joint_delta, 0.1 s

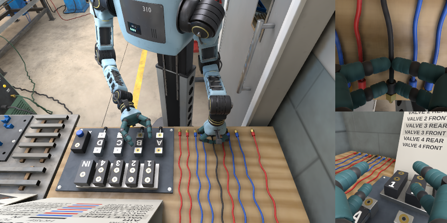R joints 8 14 -58 96 -29 0 134, 412 157 982, 54 84 -4, 84 -54 0, 60, tips 19 -39 131, 19 38 131, -19 38 131, -19 -38 131. L joints -30 -7 33 133 11 -102 92, 223 379 870, 3 2 -100, 52 -85 0, 0, tips 18 8 108, 19 -8 108, -19 -11 108, -19 12 108. Torso joints 805. Base. Camera 670 483 1591, -52 -38 -77, -53 84 -6

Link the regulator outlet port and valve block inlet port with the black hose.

R499499501498500501500501t500500499i500500500r500500500 L565523509529490481534500t500492495i500512492m500511492r500489492 B500500500
